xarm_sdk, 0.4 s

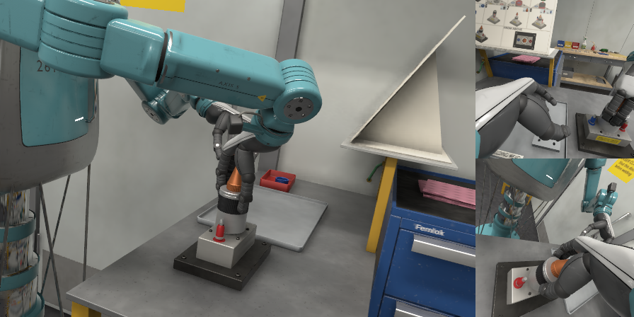R 519 -58 118, 0 0 -100, -64 77 0, 49, tips 15 14 125, 24 78 126, 6 78 126. L 475 106 152, 26 -68 -69, -93 -36 0, 33, tips 15 -14 125, 15 -79 126, 6 -43 74. Base. Camera 662 -709 347, -21 95 -23, 96 25 14
right.set_servo_cartesian([519.0, -58.3, 118.2, -179.9, 0.0, -140.5])
right.set_gripper_position(434)
right.move_thumb(15.3, 14.0, 124.6)
right.move_index(23.7, 77.9, 125.5)
right.move_middle(6.4, 78.2, 125.5)
left.set_servo_cartesian([474.6, 106.3, 151.7, 179.6, -46.4, -68.6])
left.set_gripper_position(288)
left.move_thumb(14.7, -13.7, 124.5)
left.move_index(14.6, -79.1, 125.6)
left.move_middle(6.4, -43.3, 73.9)
base.move(0.0, 0.0, 0.0)

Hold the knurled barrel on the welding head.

right.set_servo_cartesian([518.8, -58.6, 117.3, -179.9, 0.0, -144.7])
right.set_gripper_position(271)
right.move_thumb(16.1, 33.1, 121.7)
right.move_index(22.9, 69.2, 124.7)
right.move_middle(6.4, 68.9, 123.7)
left.move_thumb(14.9, -13.5, 124.5)
left.move_index(14.6, -79.0, 125.6)
left.move_middle(6.2, -43.4, 73.6)
base.move(0.1, 0.0, 0.0)
